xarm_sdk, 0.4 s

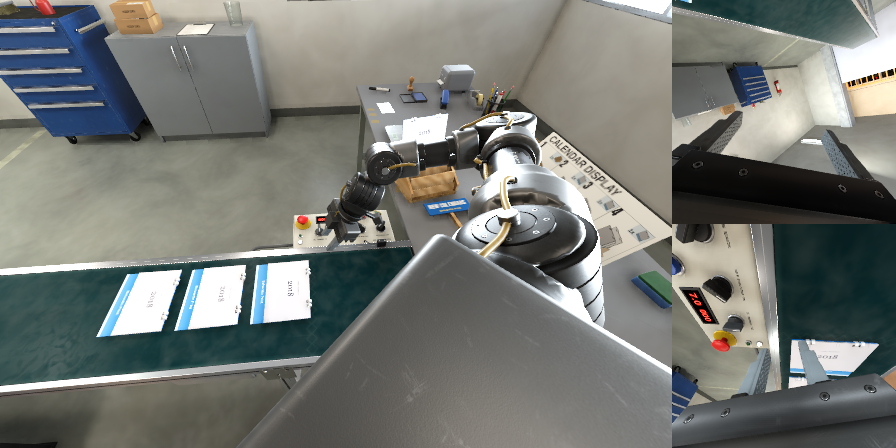R 444 -375 89, 33 27 -91, -86 48 -17, 40. L 586 222 384, 96 15 -22, -2 85 52, 110. Base. Head -46 49. Camera 105 -56 688, 46 -47 -75, -72 -70 0
right.set_servo_cartesian([443.9, -375.3, 89.1, -169.4, 22.8, -114.8])
right.set_gripper_position(308)
left.set_servo_cartesian([586.1, 221.8, 384.0, 113.1, 55.5, 118.5])
left.set_gripper_position(850)
base.move(0.0, 0.0, 0.0)
head.move(-45.9, 48.7)

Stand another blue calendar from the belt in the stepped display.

right.set_servo_cartesian([440.3, -315.0, 76.8, -178.1, 28.0, -127.7])
left.set_servo_cartesian([586.1, 221.7, 384.0, 113.1, 55.5, 118.4])
